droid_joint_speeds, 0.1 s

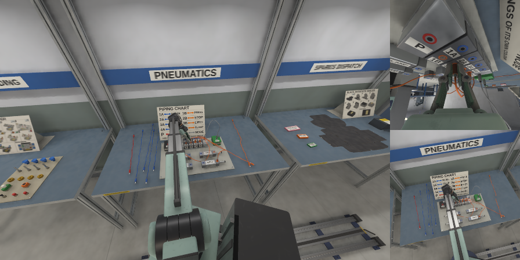R joints 65 84 142 142 -29 -104 122, 230 -650 77, -56 10 -82, -17 -99 0, 10. Torso joints 712. Base. Camera -22 88 851, 20 -74 -65, -96 -27 0

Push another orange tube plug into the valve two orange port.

[0.00, 0.00, -0.001, -0.001, 0.01, -0.01, 0.01, 0.73, 0.004, 0.000, 0.000, 0.00]
